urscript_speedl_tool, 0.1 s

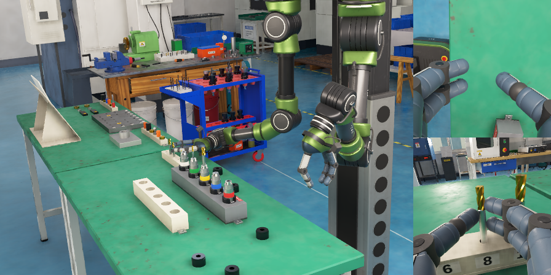R -177 717 2206, -96 0 -28, -28 0 96, 5, tips 0 -12 146, 12 11 148, -12 11 147. L 271 577 1420, 0 100 0, -90 0 -45, 28, tips 0 23 146, 12 -22 147, -12 -22 147. Base. Camera 781, -2 29 96, 100 6 0

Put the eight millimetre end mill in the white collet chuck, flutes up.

speedl(in_tool([0.102, 0.000, 0.000, 0.00, 0.00, 0.00]), a=5) # right
rq_move(251) # right
set_thumb([0.000, 0.024, 0.004]) # right
set_index([0.000, -0.033, 0.006]) # right
set_middle([0.000, 0.023, 0.004]) # right
speedl(in_tool([0.000, 0.000, 0.000, 0.00, 0.00, 0.00]), a=5) # left
rq_move(197) # left
set_thumb([0.000, 0.000, 0.000]) # left
set_index([0.000, 0.000, 0.000]) # left
set_middle([0.000, 0.000, 0.000]) # left
set_base([0.000, 0.000, 0.00])
